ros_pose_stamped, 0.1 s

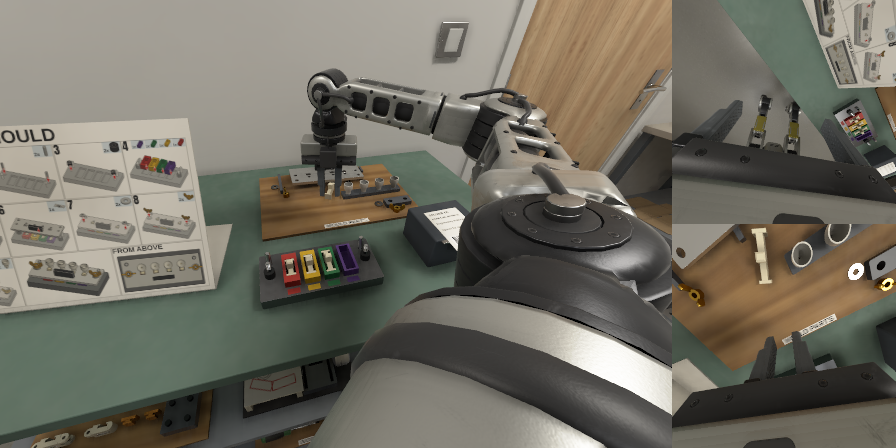R 404 -466 84, 0 1 -100, -83 -56 0, 23. L 434 41 305, 0 0 -100, 0 -100 0, 110. Base. Head -53 40. Camera 91 -68 404, 46 -62 -64, -80 -60 0
right_pose: {position: {x: 0.4036, y: -0.4663, z: 0.0841}, orientation: {x: -0.883, y: 0.470, z: 0.005, w: 0.005}}
right_gripper: {position: 0.0229}
left_pose: {position: {x: 0.4344, y: 0.0411, z: 0.3046}, orientation: {x: 1.000, y: 0.001, z: 0.001, w: 0.000}}
left_gripper: {position: 0.1100}
base: {forward: 0.0000, left: 0.0000, turn_left: 0.000}
head: {pan: -0.932, tilt: 0.694}

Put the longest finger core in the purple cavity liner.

right_pose: {position: {x: 0.4347, y: -0.5065, z: 0.0821}, orientation: {x: -0.859, y: 0.512, z: 0.000, w: 0.003}}
left_pose: {position: {x: 0.4345, y: 0.0411, z: 0.3046}, orientation: {x: 1.000, y: 0.001, z: 0.000, w: 0.000}}
base: {forward: -0.0002, left: 0.0000, turn_left: 0.000}
